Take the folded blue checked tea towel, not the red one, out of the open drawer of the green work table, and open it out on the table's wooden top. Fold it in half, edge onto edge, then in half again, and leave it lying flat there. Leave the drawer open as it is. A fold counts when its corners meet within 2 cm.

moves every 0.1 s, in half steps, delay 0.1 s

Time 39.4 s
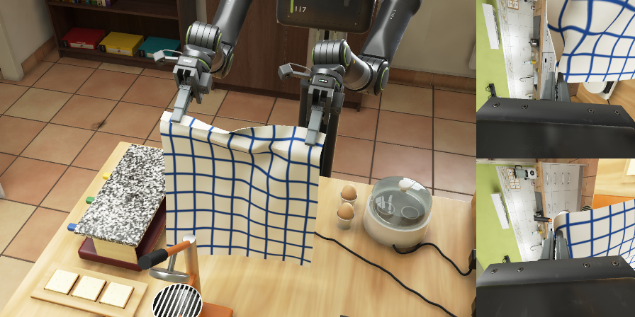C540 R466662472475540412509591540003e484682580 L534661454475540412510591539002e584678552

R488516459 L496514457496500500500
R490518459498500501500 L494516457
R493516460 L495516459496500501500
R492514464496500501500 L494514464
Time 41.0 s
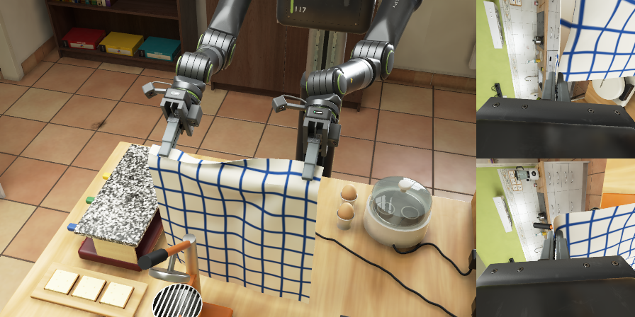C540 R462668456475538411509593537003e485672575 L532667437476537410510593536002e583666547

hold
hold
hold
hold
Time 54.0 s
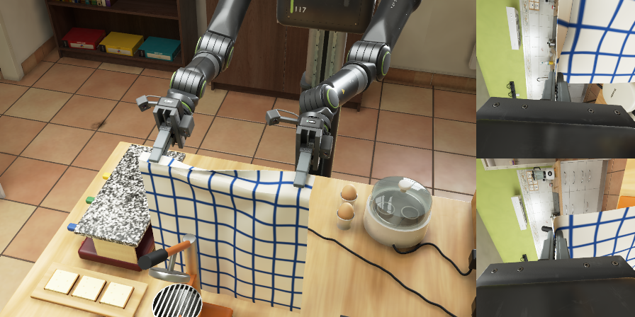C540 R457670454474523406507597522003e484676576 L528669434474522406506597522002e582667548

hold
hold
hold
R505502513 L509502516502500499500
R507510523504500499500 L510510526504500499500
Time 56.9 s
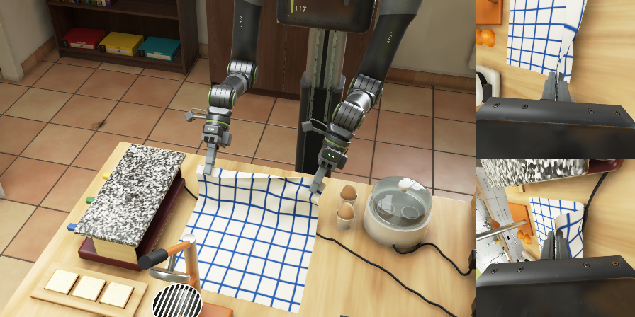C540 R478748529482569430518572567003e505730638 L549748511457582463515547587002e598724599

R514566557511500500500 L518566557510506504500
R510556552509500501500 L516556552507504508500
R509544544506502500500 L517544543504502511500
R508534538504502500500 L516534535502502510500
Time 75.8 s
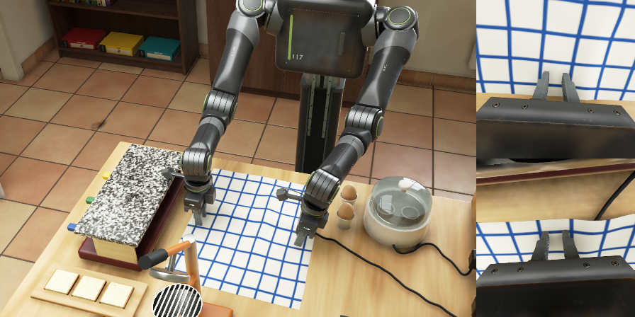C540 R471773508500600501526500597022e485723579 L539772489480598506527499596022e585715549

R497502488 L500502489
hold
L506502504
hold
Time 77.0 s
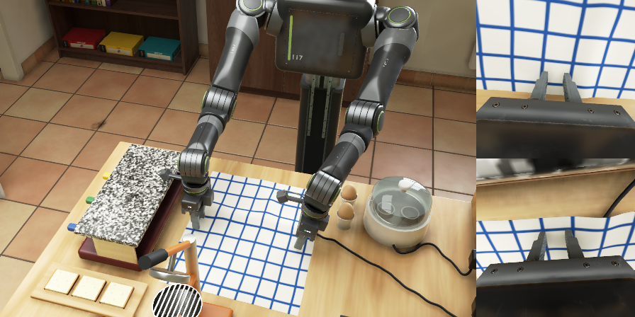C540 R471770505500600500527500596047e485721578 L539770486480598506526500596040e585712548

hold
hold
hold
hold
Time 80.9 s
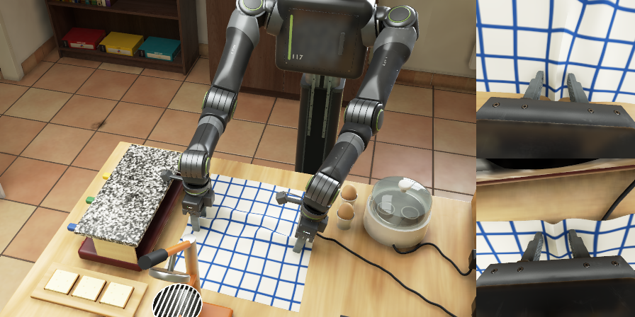C540 R471773506500600500527500596041e485722579 L538772486480598505526500596041e585711548

R501502504
R501502504500500500490 L505506507500500500490
R501504504500500500490 L505504507500500500490
R501504504500500500496 L506504509500500500490
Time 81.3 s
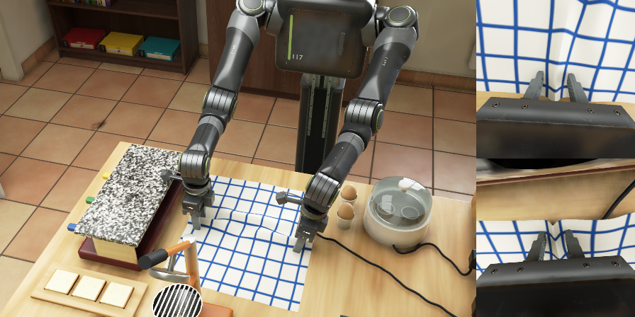C540 R471773506500600500527500596031e485722579 L538772486480598505526500596041e585711548

L506504509500500500490
R501502504
L505506507
R501504504500500500490 L505506507500500500490
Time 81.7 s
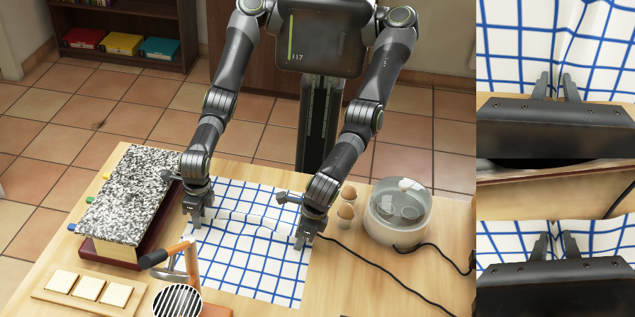C540 R471773506500600500527500596027e485722579 L538772486480598505526500596025e585712548

R501504504500500500490 L505506507500500500490
R501502504500500500496 L506504509502500499497
hold
R501504504 L506506509500500500500
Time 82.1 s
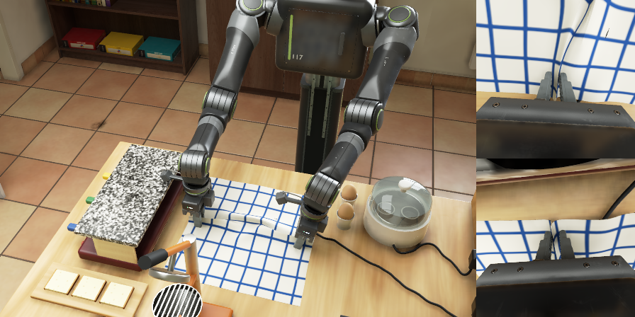C540 R471773506500600500527500596013e485722579 L538772486480598506526500596013e584710548

hold
R501504504500500500493 L506506509500500500493
R501504504500500500493 L506504509500500500493
hold
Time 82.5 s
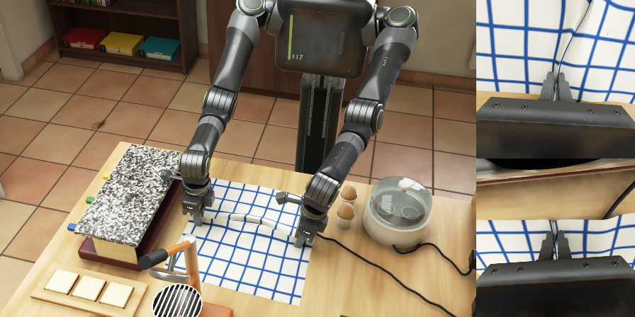C540 R471773506500600500526500596003e485722579 L538772486480598505526501596003e585712548

L505506507
hold
R501502504
L506504509
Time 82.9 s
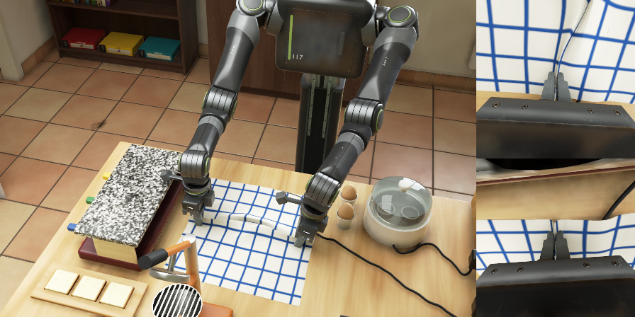C540 R471773506500600500526500596003e485722579 L538772486480598505527501596003e585711548

R501504504
hold
hold
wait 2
L505506507
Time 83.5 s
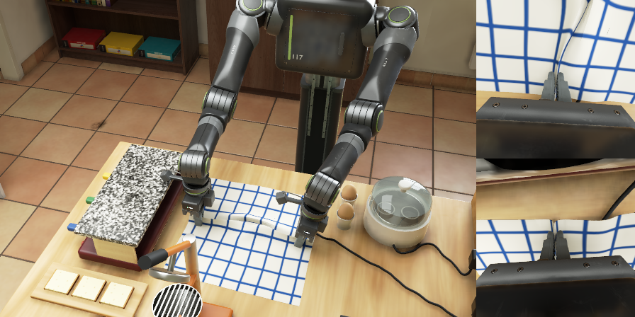C540 R471773506500600500526500596003e485722579 L538772486480598505527501596003e585712548

hold
hold
L506504509
hold
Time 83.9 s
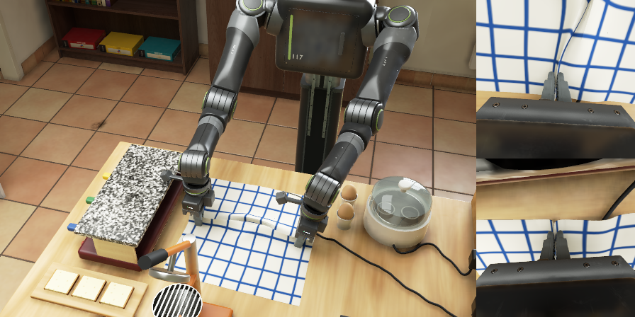C540 R471773506500600500526500596003e485722579 L538772486480598505526501596003e585712548

hold
hold
R501502504
hold
L505506507
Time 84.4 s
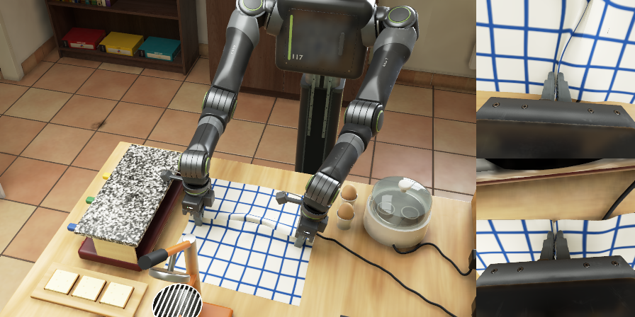C540 R471773506500600500526500596003e485722579 L538772486480598505527501596003e585712548

R501504504
hold
L506504509
hold
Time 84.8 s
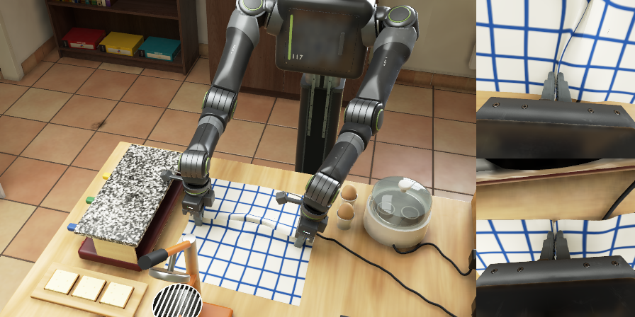C540 R471773506500600500526500596003e485722579 L538772486480598505526501596003e585712548

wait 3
L506506509
hold
L506506509502500499500
hold
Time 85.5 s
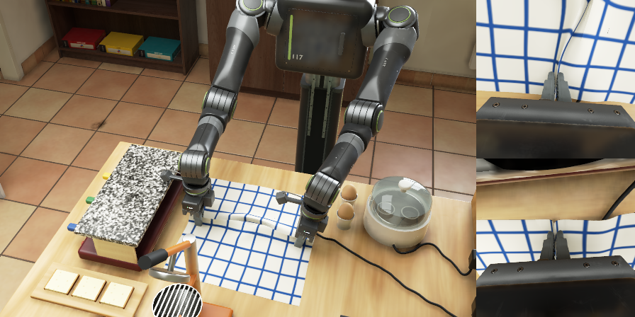C540 R471773506500600500526500596003e485722579 L538772486480598505527501596003e585712548

hold
L506504509
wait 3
L506506509
hold
hold
L506504509
hold
hold
L506506509
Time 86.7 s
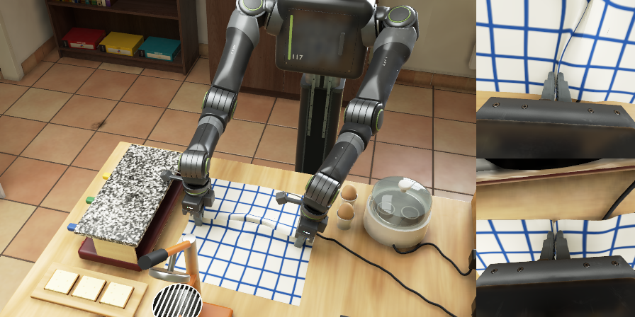C540 R471773506500600500526500596003e485722579 L538772486480598505527500596003e585711548

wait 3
L506504509
hold
hold
L506506509
hold
hold
R501498504498500501500 L506500509500500500500
R501490504496500501500 L506492509497500499500
R501472504494500502500 L506476509493500499500
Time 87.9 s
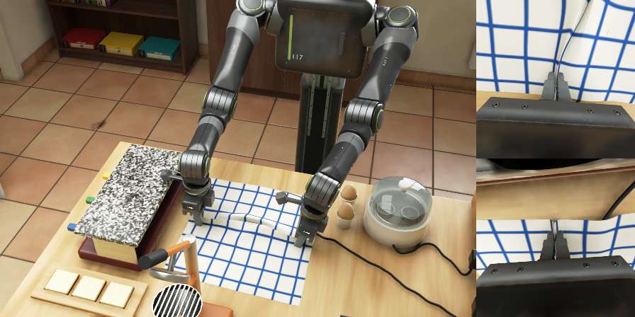C540 R471772506500600499526501596003e485724579 L538772486480598505527501596003e585714549

R501456508490502502500 L506458510488498498495
R502442510483502505500 L507444512481498497500
R502434510477500507500 L506434515475498497500
R502426510471500507500 L506426515470498499500
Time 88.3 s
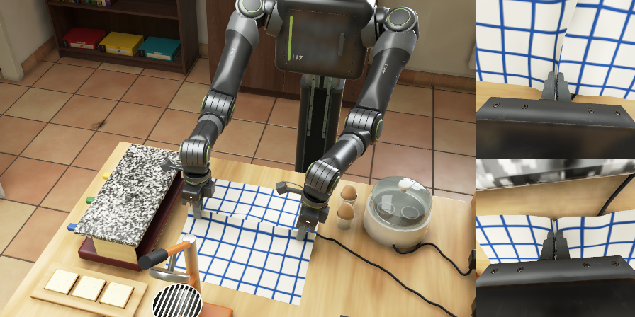C540 R471762507497599489527512596003e483730584 L539762487482598493525511596002e587725554

R503422512469500508500 L507422512466498501500
R503418518470500510500 L507420519466498501500
R506416526470500510500 L510418526467498503500
R510416535467500509500 L512416536465498505500
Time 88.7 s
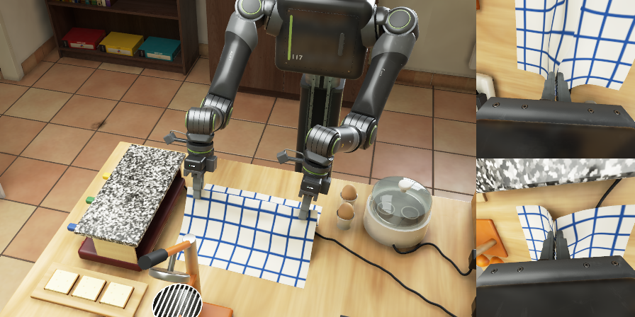C540 R471745510490593466525536590003e481736590 L540745491481593469523535591002e584734561

R511418539467500509500 L512418541466498507500
R510434535473500507500 L511434534474498506500
R508454525477500507500 L510452524482498503500
R507462517479500506500 L507462519484498502500
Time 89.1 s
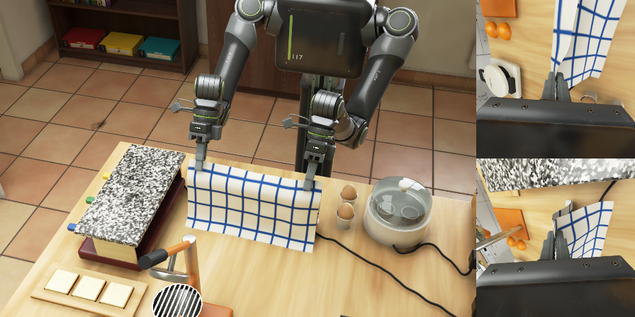C540 R473729518485582445522557579003e479741594 L543729499478583449520555581002e580738568

R507462519481500506500 L507462519484500504500
R506464519484500504500 L506462519486500503500
R507468517489500504500 L507468519488500503500
R506480510493500503500 L504482511
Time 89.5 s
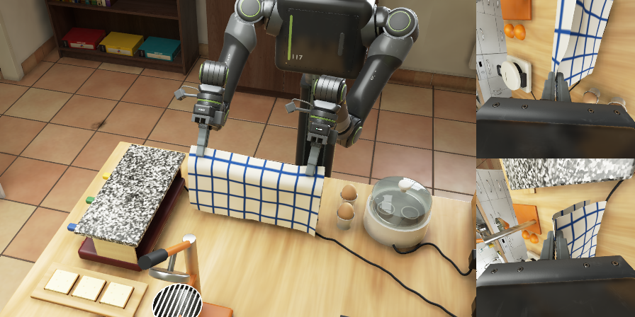C540 R474721521482573434520568571003e478742596 L544721503476577440518564575002e577739572

L503494503
R503500501
hold
hold
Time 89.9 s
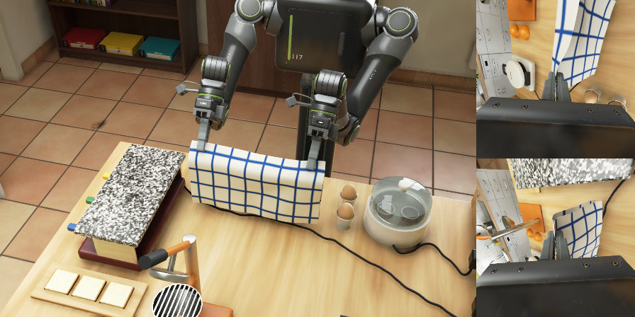C540 R474720522482572433519570569003e478742597 L544720503476576439518565574002e577739572

hold
L504498505
hold
hold
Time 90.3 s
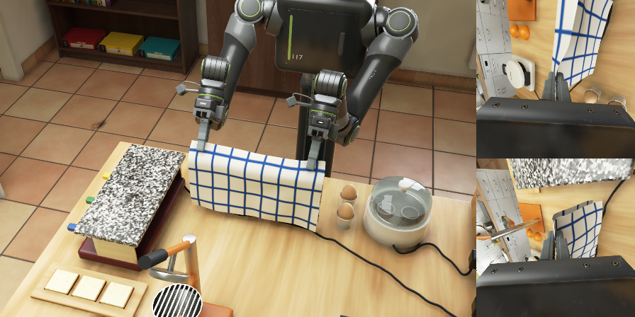C540 R474720522482572433519570569003e478742597 L544720503476576439518565574002e576739572

R503498501
hold
hold
hold
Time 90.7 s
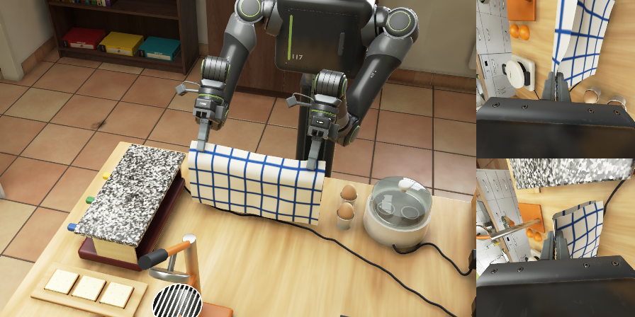C540 R474720522482572433519570569003e478742597 L544720503476576439518565574002e576739572

hold
hold
hold
hold
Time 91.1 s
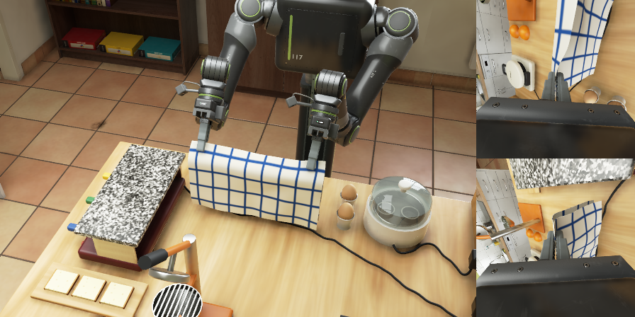C540 R474720522482572433519570569003e478742597 L544720503476576439518565574002e576739572

hold
hold
hold
hold
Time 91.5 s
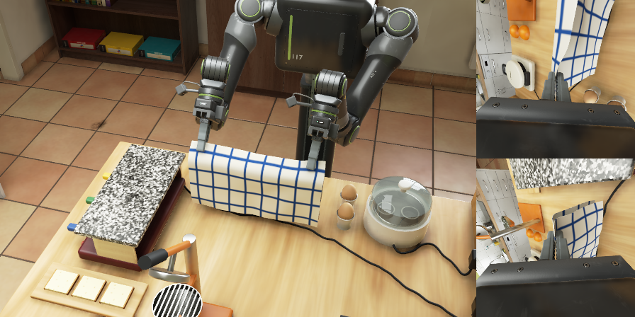C540 R474720522482572433519570569003e478742597 L544720503476576439518565574002e576739572

hold
hold
hold
hold
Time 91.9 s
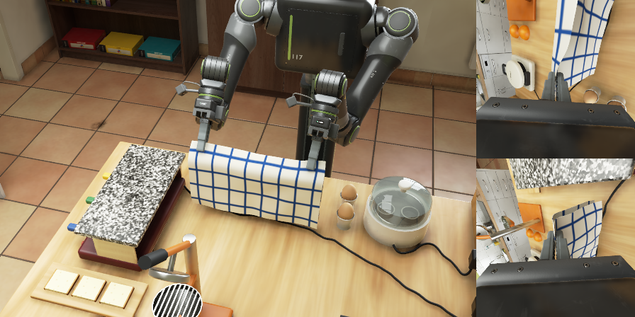C540 R474720522482572433519570569003e478742597 L544720503476576439518565574002e576739572

hold
hold
hold
hold
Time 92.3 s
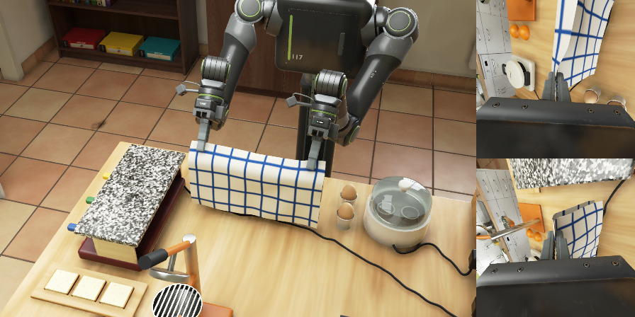C540 R474720522482572433519570569003e478742597 L544720503476576439518565574002e576739572

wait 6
R500502496504500499500 L500502496499498498500
R499508486508500499500 L499508486503498497500
R495514472514500497500 L493514471509500496500
R493518462519500494500 L492520458513500495500
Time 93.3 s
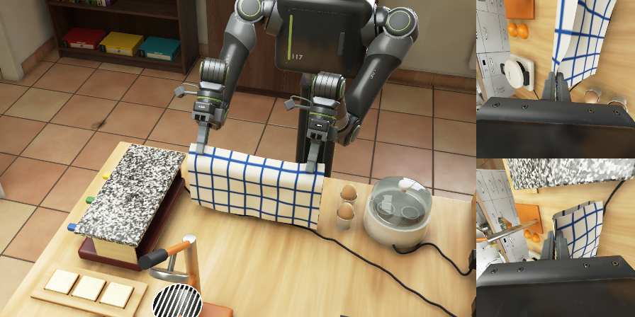C540 R473722518483576437520565573003e478740594 L543722500478578442519562576002e578737569

R491522456522500496500 L492524452515500494500
R490524454522500496500 L490522452515500494500
R490522454521500494500 L488522453517500493500
R488520453519500494500 L488522453517500493500
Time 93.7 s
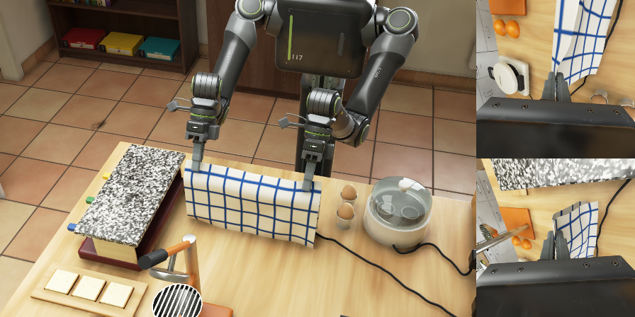C540 R471728508487587452523550584003e479731587 L540728488483586452522551583002e581729559

R487526451516500496495 L490526452515500494500
R487534451512500497500 L489534451512500497500
R489540451506500498500 L488542449508500499500
R488546449502500499500 L486548449
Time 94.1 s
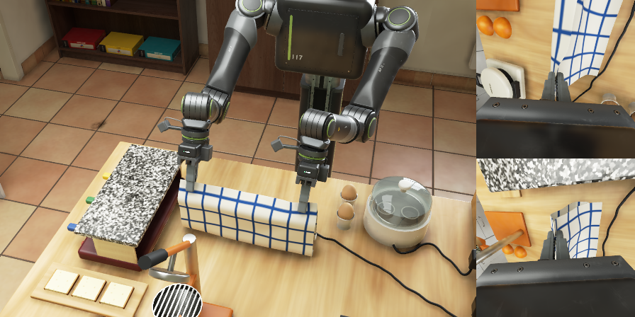C540 R467736496489591461524541588003e480723581 L537736477486591461523541588002e582718552

R486550449498500501500 L487550451496500501500
R487552451493500503500 L488552453493500503500
R489554455484500504500 L489554455487502505500
R489554457479500506500 L490554459482502509500
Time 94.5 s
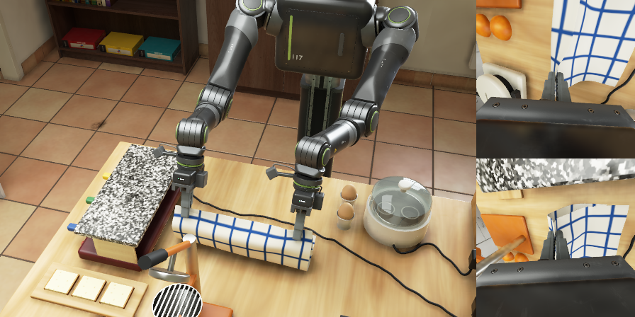C540 R464748485488589457524545586003e482720578 L533748465485589457523545586002e582712550

R490554459475500508500 L491554461477502511500
R491552461473500508500 L492554462473502513500
R490550463473500508500 L491552467473500513500
R491546467473500507500 L492546469475500512500
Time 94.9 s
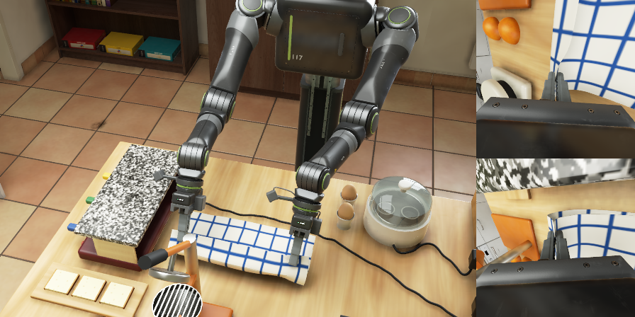C540 R461760475484580442521560577003e485724580 L531760456477579443518561577002e583715551

R495534476478500504500 L493534477480502510500
R497520486486500503500 L499518492488502507500e476422482
R500506496493500503500 L504504505493500503500e480438487
Le491478495
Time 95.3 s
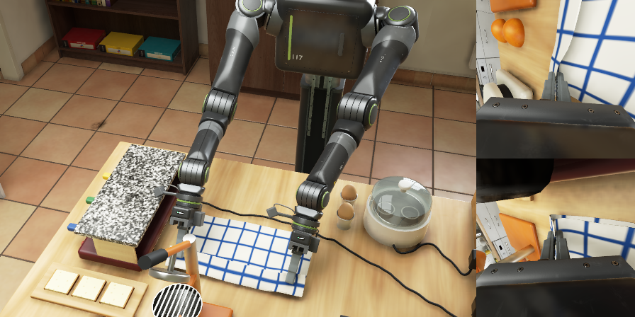C540 R460766470482572433519569570003e486725580 L529766451473571435515570570002e579703548

hold
hold
hold
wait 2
R504486511504500499500 L506486515504500499500e514544503
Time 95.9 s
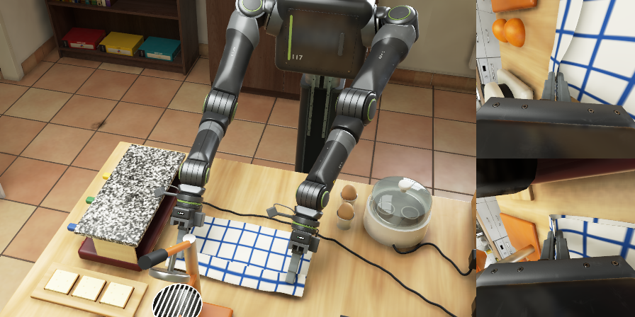C540 R460766471482572433519569570003e486725580 L529766451473571435515570570002e579702548

R506476519510500498500 L509474522509500496500e523570508
R509460529517500495500 L517460536519500493500e518550508
R513444538525500492500 L518444545524502490500e507506497
R513436542529500493500 L515432548528502489500
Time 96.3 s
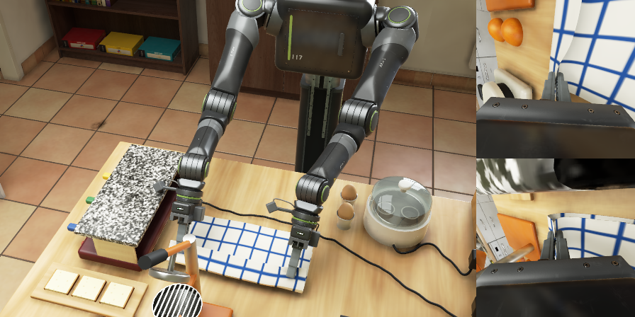C540 R461760475484579441521561576003e484723579 L531760455476579443518561577002e583714550

R513434544531500492500 L515430548530500488500
R513434549531500492500 L516430550532500487500
R514434551531500492500 L516430552530500488500
R517436554531500492500 L517430554528500489500
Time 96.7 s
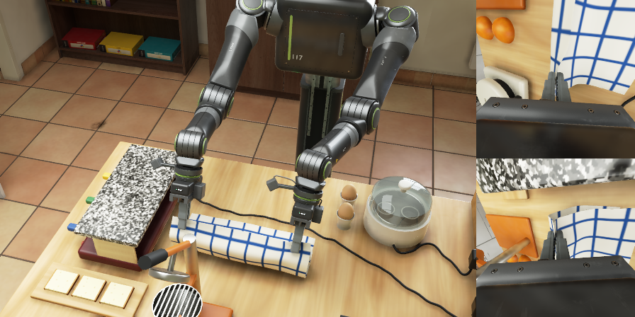C540 R464746484489591460524542588003e482714576 L534747465484591462523541588002e582706548

R517438554529500493500 L517434554528500489500
R513444544525500492500 L515440543522500491500
R509454529517500495500 L510452530516500496500
R504472505506500498500 L505472507506500498500
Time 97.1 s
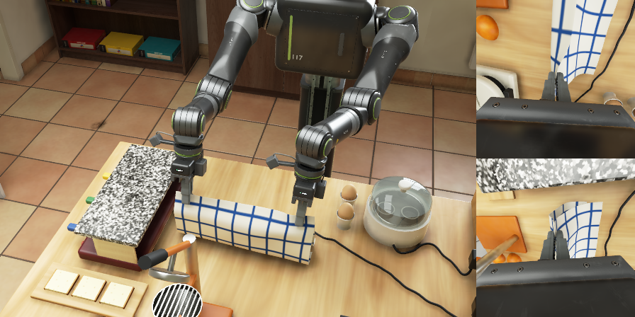C540 R466734493494597478526523594003e482705573 L536734474490597479525523594002e581697546

R497490482494500502500 L500488483494500500500
R492500469486500503500 L494498470486500503500
R493504466484500504500 L494502468484500504500
R495502476487500505500 L496500478487500505500
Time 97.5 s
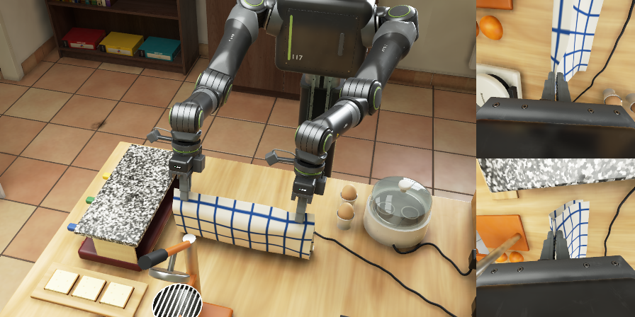C540 R465732488493596474526527593003e482702572 L535732469490596475525527593002e579688545

R499498486491500504500 L501498491491500504500e485438506
L505498502e487446505
hold
R502500506
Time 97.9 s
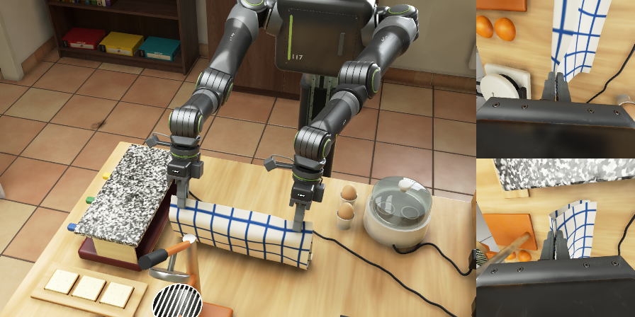C540 R464733484491594469525533591003e483701572 L533733465488595470525532591002e577678546

hold
hold
hold
hold
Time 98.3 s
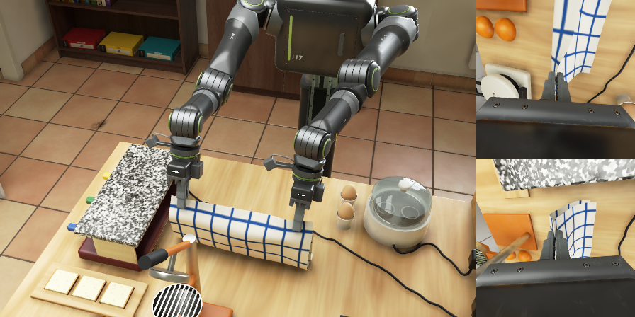C540 R464733484491594469525533591003e483701572 L533733465488595470525532591002e577679546

hold
hold
R503498507
hold
hold
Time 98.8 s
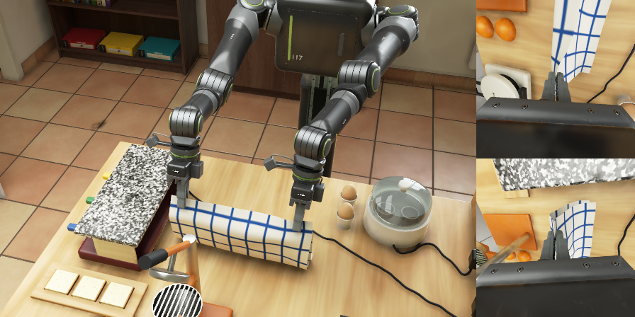C540 R464733485491594469525533591003e482702572 L533733465488595470525532591002e577679546

R504496505
hold
hold
hold
R502490499494500500500e503488497 L504492505494500502500e509536494
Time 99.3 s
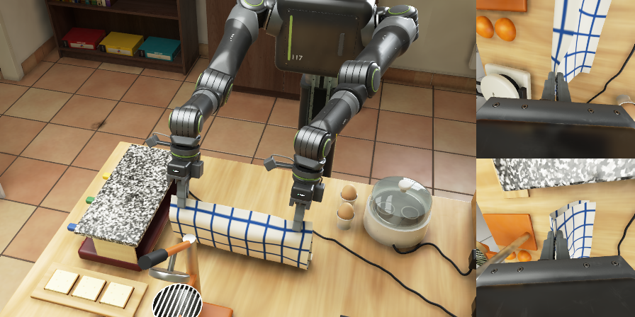C540 R464733485491594469525533591003e482702572 L533733465488595470525532591002e577679546

R499482492488500503500e500494500 L503482497489500504500e519570493
R497470482481500506500 L504472490480500510500
R496460474475500508500 L501464480475500514500
R497456475471500507500 L498460479474500515500
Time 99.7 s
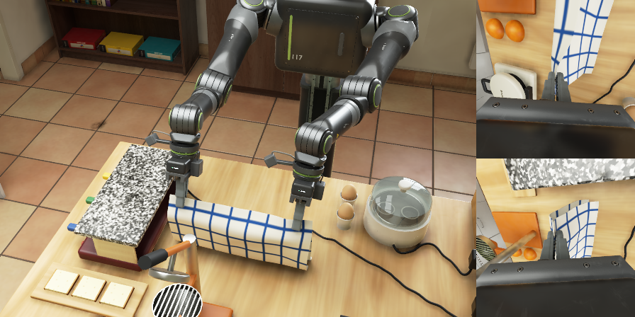C540 R463730482489591461524541588003e482703572 L533729463484591462523541588002e580693545

R496466484473500507500 L499464487475502514500
R501484504481500506500 L504484505481502512500
R507500523489500504500 L509502522490500508500
R512514536 L513516538496500506500
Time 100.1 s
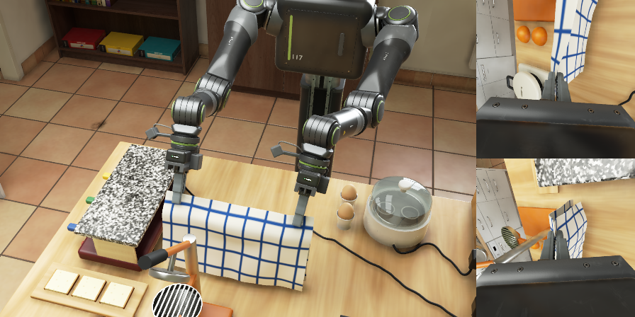C540 R462723479485581444522558578003e480712576 L532723460475581447518558580002e584708547

R513520544 L514520546
R515522548497500499500 L515522548499502503500
R516522550 L515520548
R516522550498500501500 L513522549498500501500
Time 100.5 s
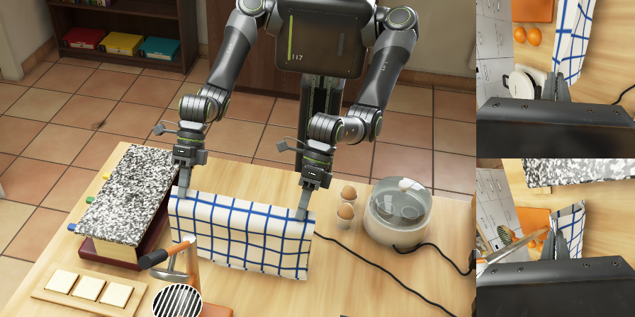C540 R465728488484580442522560577003e480725582 L535727470472579446517560578002e586723553

R515522548496500501500 L516524550496500501500
R516528550494500502500 L516528552
R516534552493500503500 L516534552499500503500
R518542555491500504500 L515542554501500502500
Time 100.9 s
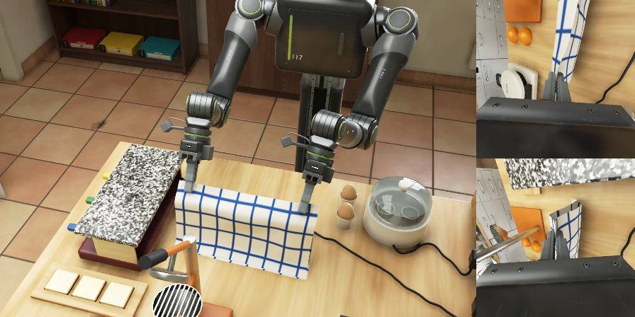C540 R468733497484578440521562575003e480734588 L538733479471578445517561577002e586733559

R518548555490500502500 L518548555503500501500
R516550556490500502500 L516550556505502502500
R515548554491500504500 L516550556508502503500
R516548552493500503500 L517550554512502502500
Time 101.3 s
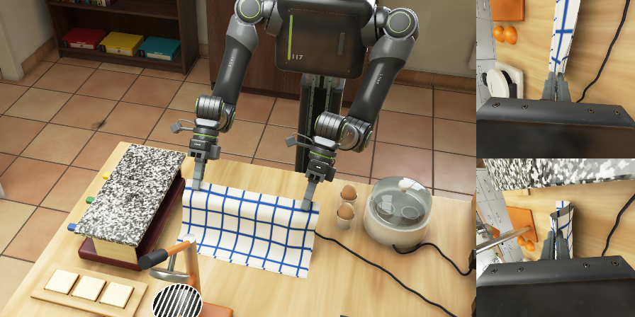C540 R471743509482573434520568571003e484750602 L541743491469579446516560578002e586745571

R516548550493500503500 L516548550513504501500
R517548547493500503500 L515548548518504502500
R517546547494500500500 L515546548520504501500
R515542543496500500500 L515544543520502501500
